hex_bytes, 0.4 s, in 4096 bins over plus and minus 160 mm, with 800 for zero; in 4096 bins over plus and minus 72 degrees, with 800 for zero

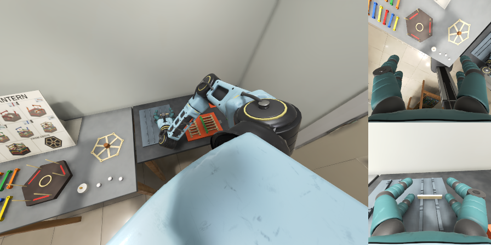R -120 588 456, -20 24 95, 98 0 21, 64, tips 19 -40 131, 19 40 131, -19 41 131, -19 -40 131. L -520 252 77, 0 100 0, 69 0 73, 112, tips 19 66 131, 19 -66 131, -19 -66 131, -19 66 131. Base. Head -47 57. Camera 1432, 0 84 55, 100 0 0

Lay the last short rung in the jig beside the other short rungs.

90B8097C880079E7FD6D0800800800800800800800800800800800800800800800800800800000800800800800800800800800800800800800800800800800800
